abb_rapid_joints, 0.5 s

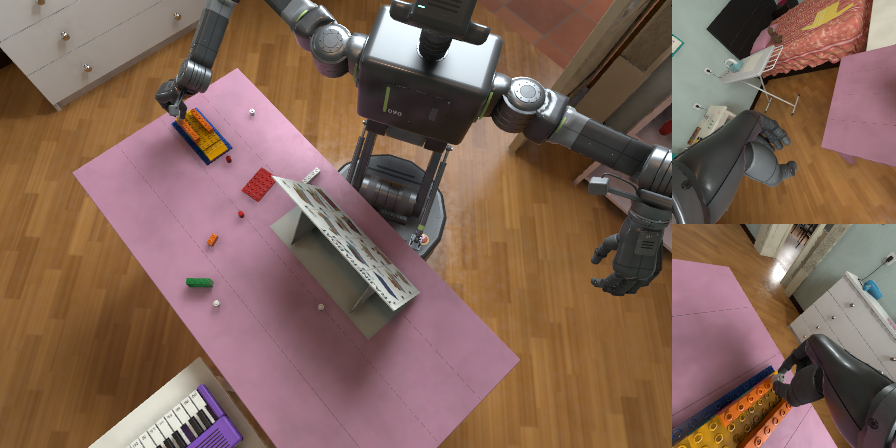R joints 79 122 -103 117 44 -64 104, 166 -662 76, 0 0 -100, 1 -100 0, 4, tips 15 33 124, 16 58 126, 7 45 63, -10 42 56, -22 42 51. L joints 94 80 -39 112 81 -108 39, 388 428 409, 0 0 -100, -97 -25 0, 26, tips 15 -26 124, 21 -67 126, 4 -67 125, -12 -68 122, -28 -70 109. Torso joints 220. Base. Camera 776 15 1223, -35 -10 -93, -33 94 3
T_ROB_R: MoveAbsJ [78.8,122.3,-102.7,116.6,44.0,-63.7,104.1], vmax, fine, tool0;
T_ROB_R: g_MoveTo 3.7;
T_ROB_R: Set_thumb [15.2,32.8,124.3];
T_ROB_R: Set_index [16.0,58.2,125.9];
T_ROB_R: Set_middle [6.8,44.8,62.9];
T_ROB_R: Set_ring [-10.1,42.5,56.3];
T_ROB_R: Set_little [-22.0,41.9,51.3];
T_ROB_L: MoveAbsJ [94.0,79.6,-39.0,112.0,81.1,-108.4,38.8], vmax, fine, tool0;
T_ROB_L: g_MoveTo 25.9;
T_ROB_L: Set_thumb [15.1,-26.3,124.4];
T_ROB_L: Set_index [20.9,-67.0,125.6];
T_ROB_L: Set_middle [4.1,-67.3,124.9];
T_ROB_L: Set_ring [-12.4,-68.3,121.6];
T_ROB_L: Set_little [-27.6,-70.2,109.1];
Set_torso [219.8];
Set_base [0.0,0.0,0.0];

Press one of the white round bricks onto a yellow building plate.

T_ROB_R: MoveAbsJ [78.8,121.8,-103.5,116.3,43.4,-63.2,104.8], vmax, fine, tool0;
T_ROB_R: g_MoveTo 0.0;
T_ROB_R: Set_thumb [16.2,44.2,120.7];
T_ROB_R: Set_index [17.7,47.6,122.5];
T_ROB_R: Set_middle [6.7,44.7,63.2];
T_ROB_R: Set_ring [-10.2,42.5,56.6];
T_ROB_R: Set_little [-21.5,42.0,51.5];
T_ROB_L: Set_thumb [15.1,-26.4,124.4];
T_ROB_L: Set_index [20.9,-67.1,125.6];
T_ROB_L: Set_middle [4.1,-66.8,125.4];
T_ROB_L: Set_ring [-12.5,-69.0,121.7];
T_ROB_L: Set_little [-27.5,-70.0,109.1];
Set_base [-0.1,-0.1,0.0];
